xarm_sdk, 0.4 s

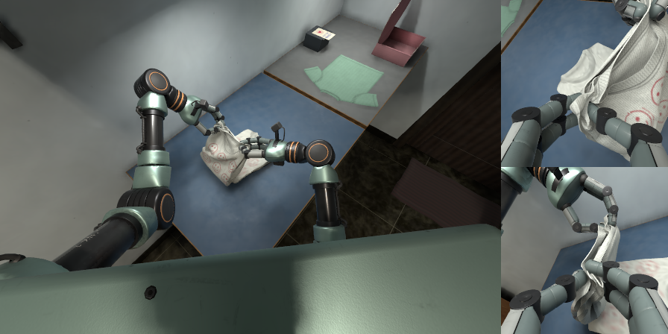R 479 -24 964, 43 83 -34, 73 -55 -40, 0, tips 0 -5 142, 12 9 145, -12 11 146. L 589 51 948, 2 -64 -77, -89 33 -31, 0, tips 0 9 143, 12 -8 145, -12 -9 145. Base. Camera 120 -9 1475, 49 -5 -87, -11 -99 0
right.set_servo_cartesian([478.7, -24.2, 964.2, -130.0, -58.1, 8.0])
right.set_gripper_position(0)
right.move_thumb(0.0, -5.0, 141.8)
right.move_index(11.5, 8.5, 144.7)
right.move_middle(-11.5, 11.5, 145.6)
left.set_servo_cartesian([588.8, 51.0, 947.9, -158.3, -34.4, -123.2])
left.set_gripper_position(2)
left.move_thumb(0.0, 9.1, 143.2)
left.move_index(11.5, -7.8, 144.7)
left.move_middle(-11.5, -8.8, 145.1)
base.move(0.0, 0.0, 0.0)

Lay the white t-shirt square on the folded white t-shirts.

right.set_servo_cartesian([475.3, -21.4, 965.9, -130.1, -58.1, 8.1])
right.move_thumb(0.0, 11.2, 132.6)
right.move_index(11.5, -6.6, 137.5)
right.move_middle(-11.5, -6.6, 137.2)
left.set_servo_cartesian([586.2, 54.3, 949.5, -158.0, -34.4, -123.3])
left.set_gripper_position(0)
left.move_thumb(0.0, -10.9, 131.9)
left.move_index(11.5, 6.8, 137.8)
left.move_middle(-11.5, 7.2, 137.3)
base.move(11.5, -16.8, 0.0)
